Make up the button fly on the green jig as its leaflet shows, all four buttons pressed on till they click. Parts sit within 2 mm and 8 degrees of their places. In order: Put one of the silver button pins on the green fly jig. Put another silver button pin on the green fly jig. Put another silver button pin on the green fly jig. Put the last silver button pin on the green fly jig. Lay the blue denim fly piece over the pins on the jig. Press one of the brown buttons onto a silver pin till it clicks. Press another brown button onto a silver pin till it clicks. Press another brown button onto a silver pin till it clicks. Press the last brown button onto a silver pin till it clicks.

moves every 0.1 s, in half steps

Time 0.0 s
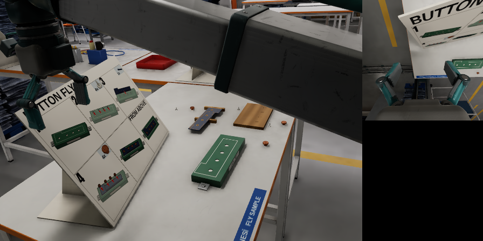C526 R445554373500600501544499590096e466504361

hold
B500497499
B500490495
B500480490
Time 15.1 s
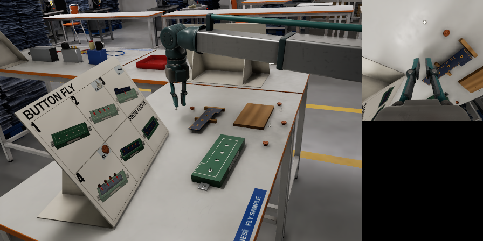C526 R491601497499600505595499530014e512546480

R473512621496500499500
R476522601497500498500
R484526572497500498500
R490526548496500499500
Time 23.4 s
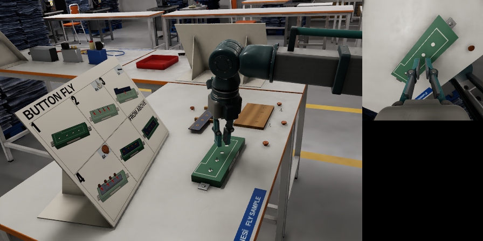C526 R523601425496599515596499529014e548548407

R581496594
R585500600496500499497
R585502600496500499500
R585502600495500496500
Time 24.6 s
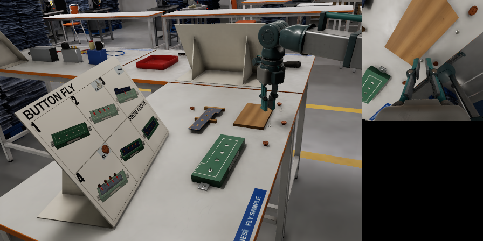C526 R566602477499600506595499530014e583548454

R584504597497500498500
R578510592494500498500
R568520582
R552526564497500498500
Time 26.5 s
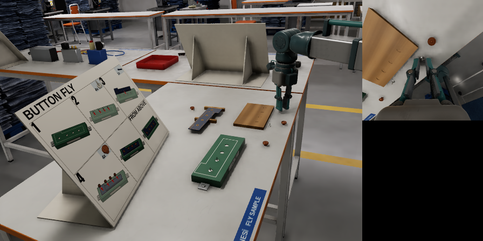C526 R583613495501600501595499530014e597557475

hold
R500504500
hold
R500500500500500500486
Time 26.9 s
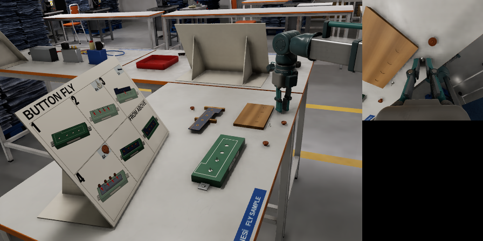C526 R583614495501600501595499530014e597558475

hold
hold
hold
hold
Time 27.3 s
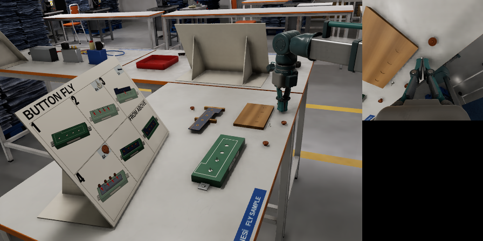C526 R583614495501600501595499530001e597558475

hold
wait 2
R500488500
R498476499
R493456492
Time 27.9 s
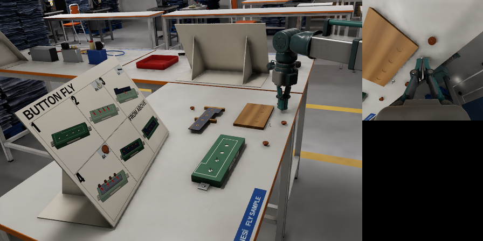C526 R583611495501600501595499530001e597556474

R484444482
R462450455
R439468429504500501500
R424484409
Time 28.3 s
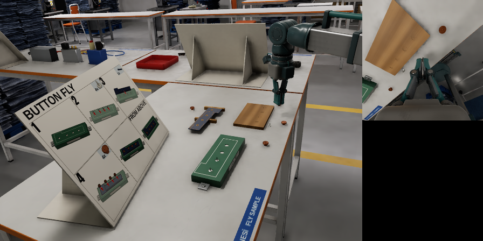C526 R576604487501600502595498530001e592549469

R419494403506500502500
R417498402506500502500
R415502400505500504500
R413502401505500504500
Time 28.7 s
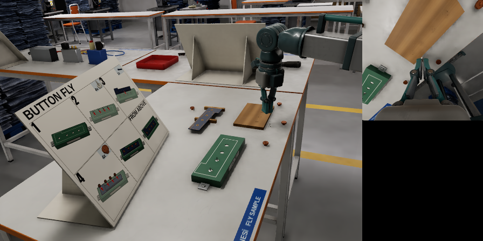C526 R561603470500600506596498530001e581549452

R411502402505500504500
R410502404506500502500
R410502404506500502500
R413502404506500502500
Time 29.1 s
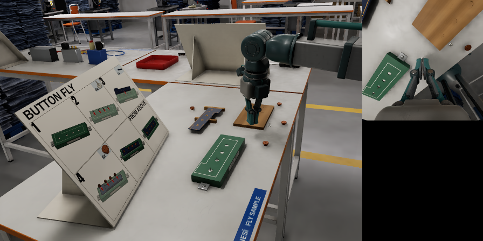C526 R546604453499600510596498529001e569549436

R414500402505500504500
R414500399505500504500
R414502399505500504500
R421502410506500502500
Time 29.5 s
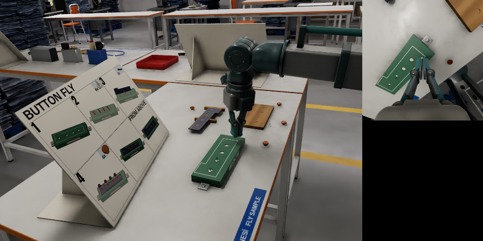C526 R532604436497599513596499529001e557550420

R433502424506500502500
R451500443506500502500
R467500461505500504500
R479500475503500502500
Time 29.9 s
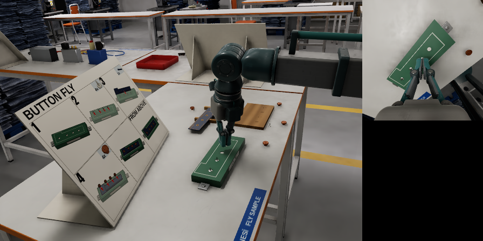C526 R523604426496599517596499529001e549550409

R487500484
hold
hold
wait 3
R500514500
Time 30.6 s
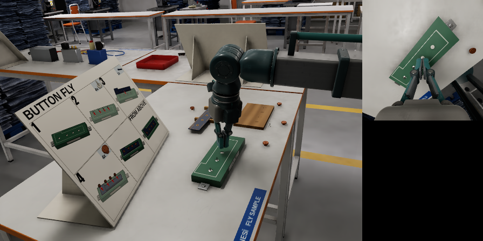C526 R522604425496598517596499529001e548550407

R500526500
R500530500
R501524498
R504514495
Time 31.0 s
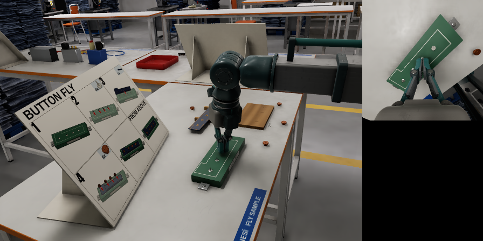C526 R522608425496598517596499529001e548554407

R502510494
R502506494
hold
hold
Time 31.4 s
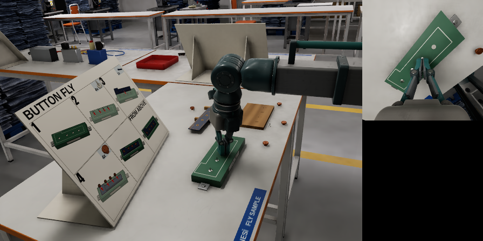C526 R522609424496598517596499529001e548555406

hold
R500502500500500500514
R500502500500500500506
hold
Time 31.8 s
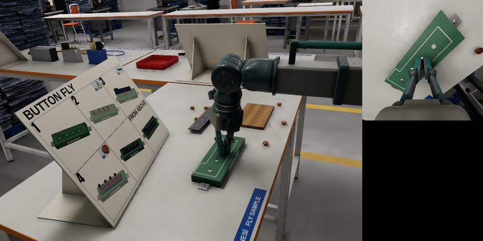C526 R523609424496598517596499529011e549555406

hold
R499502502
R500492500
R503480502500498500500
R513460513497488498500
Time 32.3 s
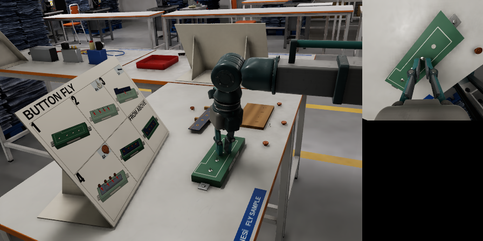C526 R523608424496598517596499529012e549554406

R527450527494476498505
R551458555492466497500
R572476577492462497500
R588492595492462497500
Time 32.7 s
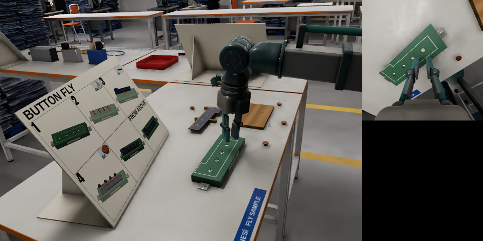C526 R530601432495599513589499545017e555548414

R592498600492462497497
R595500600494464495500
R596502598495462493500
R596502598495462493500
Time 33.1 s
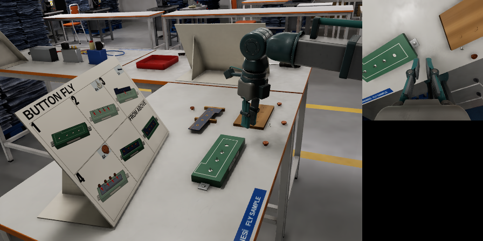C526 R546601449495600507577499564014e569547431

R594506594495462493500
R583514586495464493500
R570524570495464493500
R550528552496462492500
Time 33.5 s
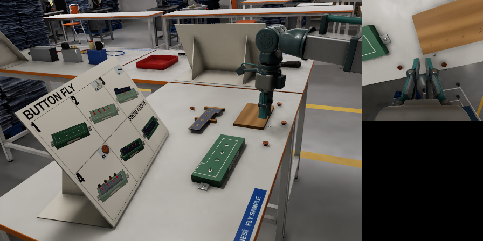C526 R561603464497600503561499579014e580549446

R534526534496464492500
R520520520498474493500
R513514513
hold
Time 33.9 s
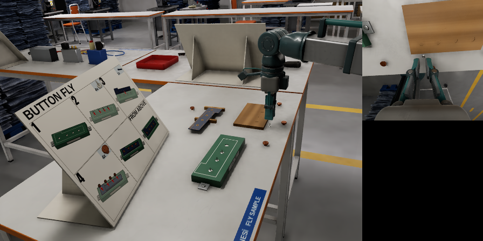C526 R565607469501600501547499588014e582552452

hold
hold
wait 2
R504512498
R508524496
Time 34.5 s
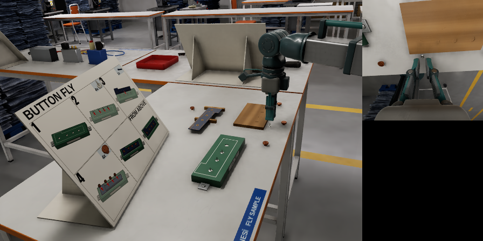C526 R566608469501600501547499588014e583552452

R509532495
R507530495
R502524497
R501516498
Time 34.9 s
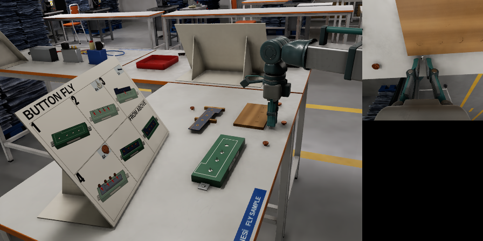C526 R567613469501600501547499588014e584557451

hold
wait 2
R500500500500500500486
hold
hold
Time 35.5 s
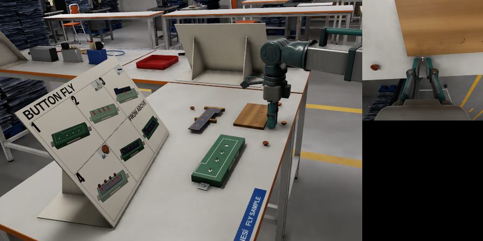C526 R567614468501600501547499588014e584558451

hold
hold
hold
hold
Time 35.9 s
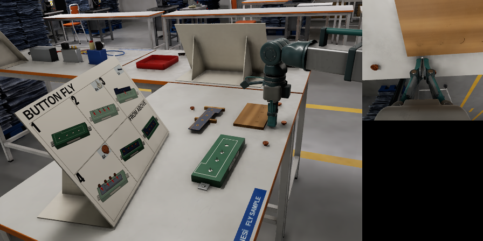C526 R567614468501600501547499588001e584558451

hold
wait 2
R498488499
R496474499
R489454494
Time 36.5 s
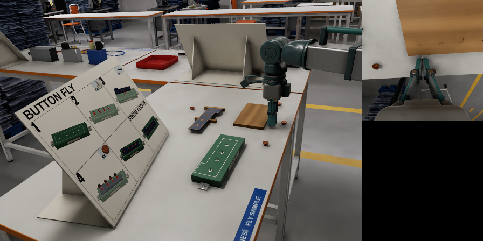C526 R567612468501600501547499588001e584556451

R478444483502500501500
R449454458502500504500
R421472435504500508500
R401490419504500508500
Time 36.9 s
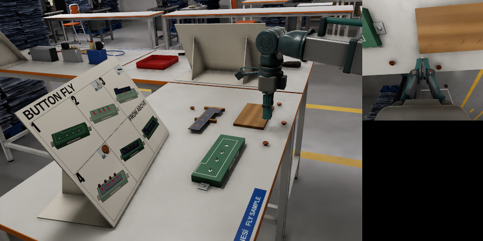C526 R560604463499600502547499588001e578550445

R393498413505500509500
R394502409504500511500
R398504410506500512500
R408504417504500514500
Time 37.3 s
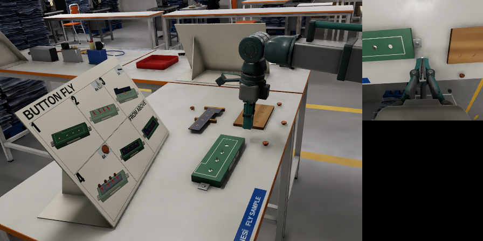C526 R542604447493600506547498588001e566550431

R422502428504500511500
R441502446504500511500
R456500463504500511500
R470500477
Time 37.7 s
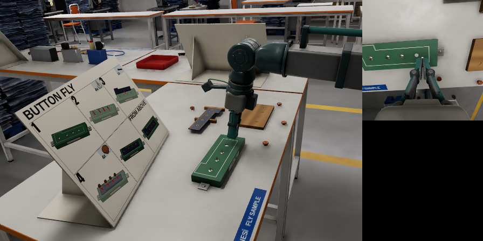C526 R530605437487599509547498588001e559550421

R480500487
hold
R495500496
hold
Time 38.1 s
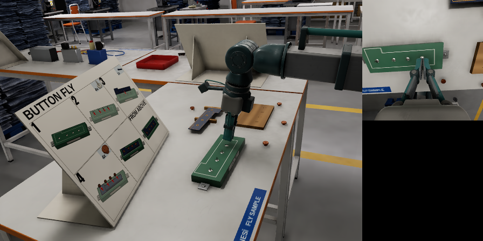C526 R528605435485599509547499588001e558551419

hold
hold
R502512501
R503524500
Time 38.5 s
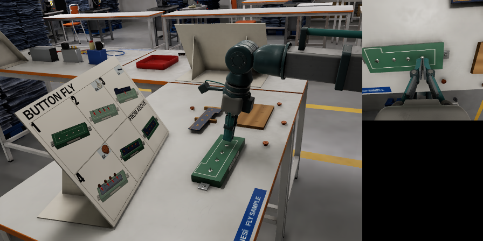C526 R528605435485599509547499588001e558551419

R504528498
R504522498
R505514497
R504508498
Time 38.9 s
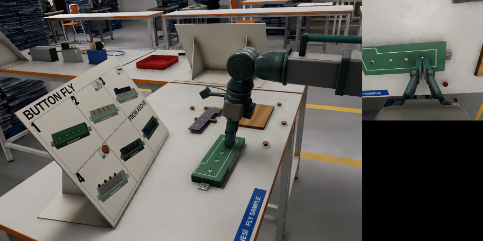C526 R528609435485598509547499588001e558554419

R504506498
hold
hold
hold
R500502500500500500514
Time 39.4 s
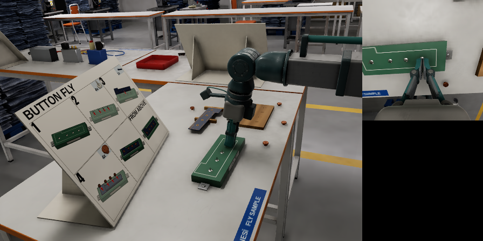C526 R529609434485598509547499588001e559555418

R500502500500500500506
hold
hold
R500498500
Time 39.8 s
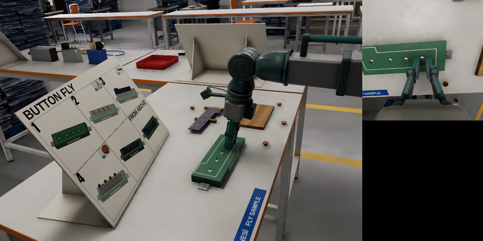C526 R529609434485598509547499588012e559555418

R499488502
R497474500498500496540
R496464502494500488540
R496464502490500480540
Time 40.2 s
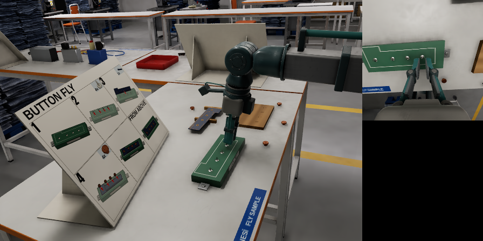C526 R528605435489599507547499588017e557552419

R498470503487500474540
R499480502489500479500
R500490500493500487500
hold
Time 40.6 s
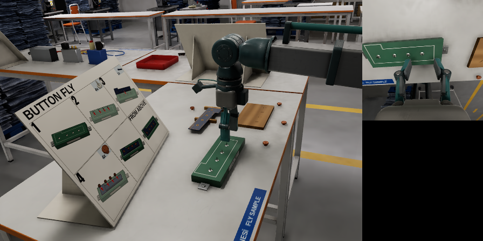C526 R528602435500600502547499588053e550547423

hold
hold
R496500512500512500500
R492500527500526500500
R485500552500546500500
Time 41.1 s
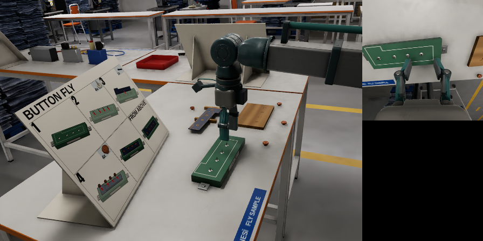C526 R528602436500600501552499585053e549547424

R478500570500562500500
R473498583500572500500
R469498588500574500500
R471498592500574500500
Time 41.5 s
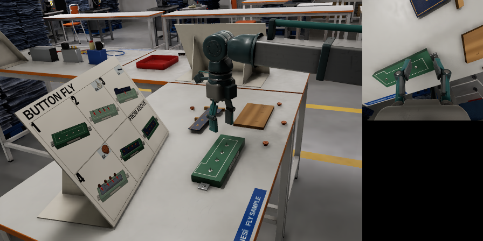C526 R523601449501600501581499559053e544547436

R473498593502574501500
R473500593502576501500
R474500591502576501500
R472500590500576500500
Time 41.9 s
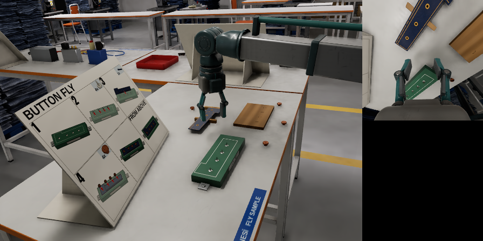C526 R518601465501600501598499518053e539547451

R474500589500574500500
R474500581500574500500
R479502572502574501500
R484502553502564501500
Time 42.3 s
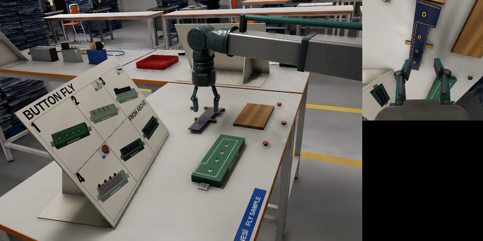C526 R514601479501600500597499474053e533547464

R489504537502548501500
R494504523500528500500
R496504515501514498500
hold
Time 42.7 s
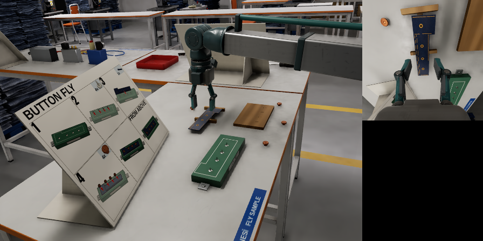C526 R512602484501600500589499454053e532547469

hold
hold
hold
hold
R503510502
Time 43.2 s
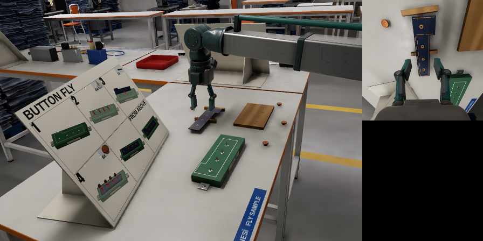C526 R512602484502600501588499453053e531547469

R505524507499498502500
R507538508
R505544507
R503540502
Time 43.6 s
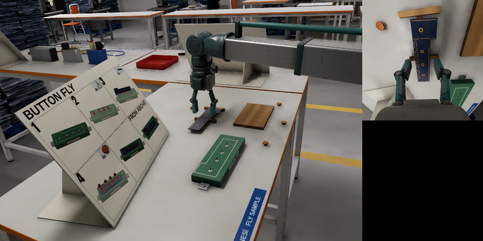C526 R513608486501600500589499454053e532552470

R502532501
R500520500
R500512500
hold
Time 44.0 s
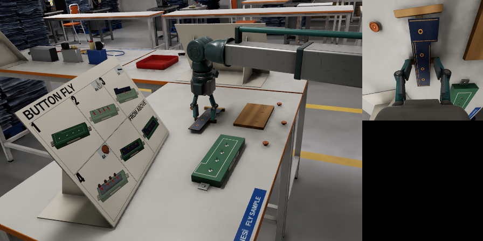C526 R513612486501600500589499454053e533556470

hold
R498500499498500499460
R498500499498500499460
R500500500500500500460
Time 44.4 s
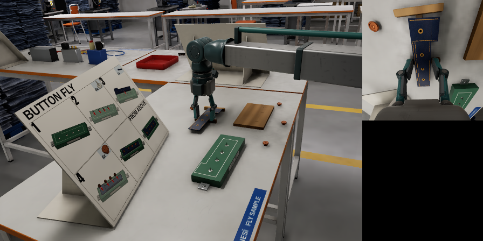C526 R513612486501600500589499454041e532556470

R500500500500500500460
R500502500500500500490
R500502500500500500490
R500502500500500500490
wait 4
R500498500
R500492500
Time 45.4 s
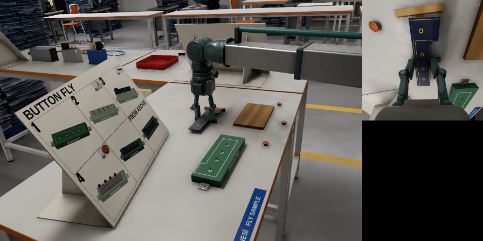C526 R513612485501600500589499454039e532556470

R500482500
R500472500500498500500
R501462496500488500500
R501456488500474500500
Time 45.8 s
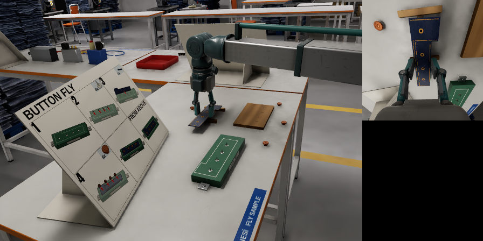C526 R513608485501600500590499455039e532552470

R501462473500454500500
R503474461500438500500
R504488450500428500500
R506496447500426500500
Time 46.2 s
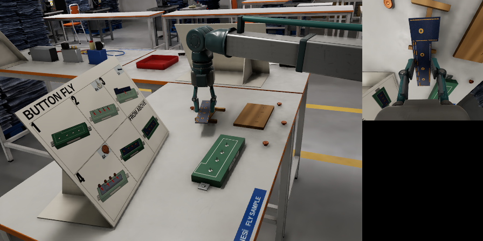C526 R513602480501600500599499486039e533548465

R506500447500426500500
R505500445500424500500
R504500447498424499500
R504500447498424499500
